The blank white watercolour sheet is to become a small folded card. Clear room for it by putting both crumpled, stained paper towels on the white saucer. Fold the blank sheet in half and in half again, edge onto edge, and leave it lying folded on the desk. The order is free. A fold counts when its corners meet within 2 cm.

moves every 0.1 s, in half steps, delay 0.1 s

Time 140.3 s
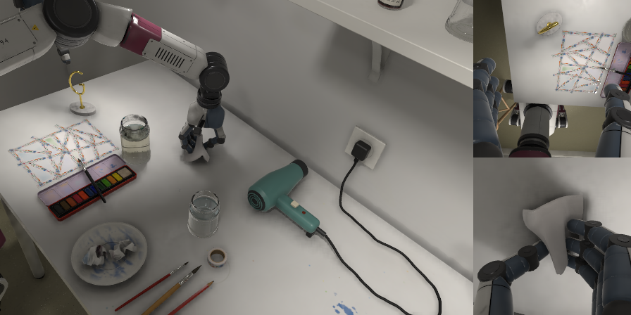C543 R498681449495600500401495514013t500489638i523525645m500520644r477515643e430592432 L402627468500600500571500430126t500576645i523426647m500426647r477426647e336568512

Rt500506500i500487498m500490499r500494500
R502502501t500503501i500488498m500492499r500496500
R503504500t500494503i500496499m500501500r500505501
R501508498t500477505i500513500m500516501r500520502
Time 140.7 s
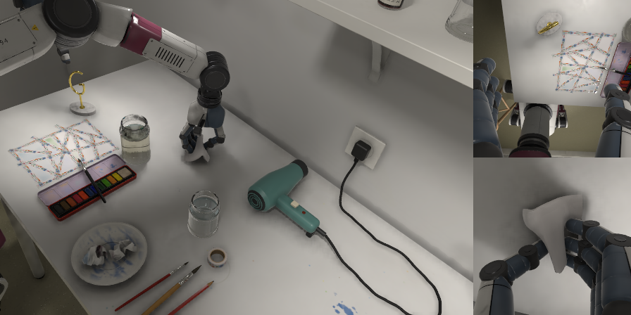C543 R499680449495600500401495514016t500487640i523524647m500521646r477516645e430592432 L402627468500600500571500430126t500576645i523426647m500426647r477426647e336568512

R501504498t500465505i500523500m500526501r500530502
R500502500t500466503i500522499m500525500r500529500
R500500500t500470500i500518499m500521499r500517500
R498496499t500487500i500513499m500515499
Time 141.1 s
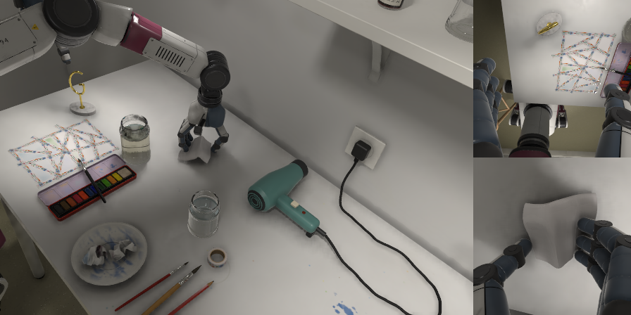C543 R499680449495600500401495514076t500453645i523547646m500547646r477546647e430591432 L402627468500600500571500430126t500576645i523426647m500426647r477426647e336568512

R498496499t500497500i500509499m500510499r500502500
R500498500i500500501
R500496500t500503500i500495501m500501500
R500492500m500499500
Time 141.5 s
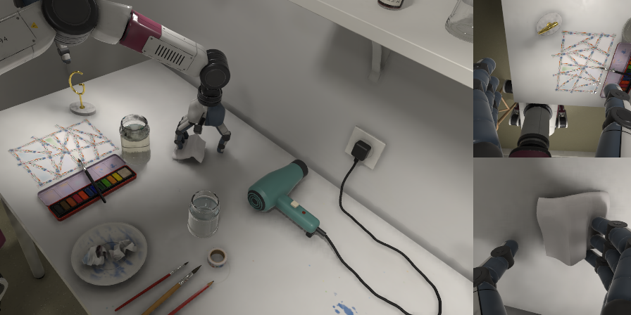C543 R499679449495600500401495514089t500449645i523553646m500555646r477548647e430590432 L402627468500600500571500430126t500576645i523426647m500426647r477426647e336568512

R500488497i500496500m500497501
R499482494m500496501
R499472487m500495501
R498462479m500495500
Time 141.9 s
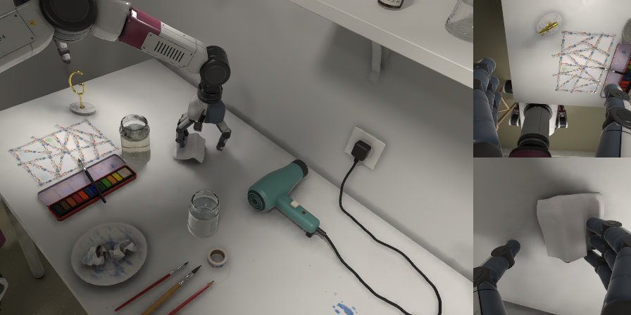C543 R498674448495600501401495514084t500450645i523548647m500552647r477548647e429587432 L402627468500600500571500430126t500576645i523426647m500426647r477426647e336568512

R495462469m500496500
R494464464
R495472462
R496480468
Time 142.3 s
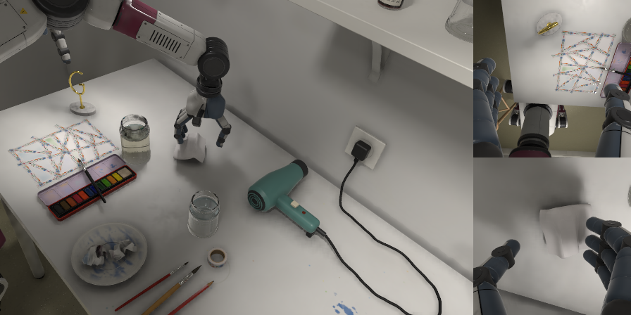C543 R497667442495600501401495514081t500450645i523548647m500549646r477548647e427579431 L402627468500600500571500430126t500576645i523426647m500426647r477426647e336568512

R497490481
hold
hold
hold
